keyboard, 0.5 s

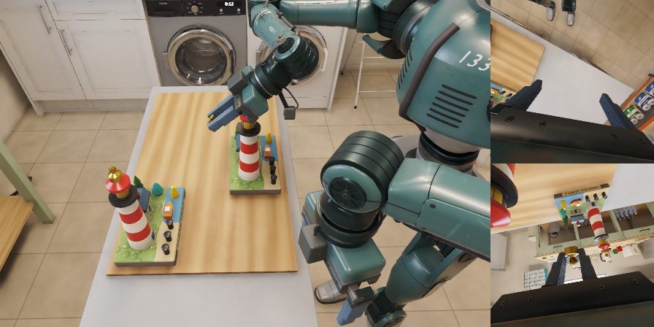R -68 450 561, -76 64 -6, 8 0 -100, 25. L 107 446 218, 0 100 0, 27 0 -96, 110. Base. Camera 1595, -1 72 69, 100 1 0

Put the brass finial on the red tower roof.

R> d24 r19 w47 q34 l1 x25
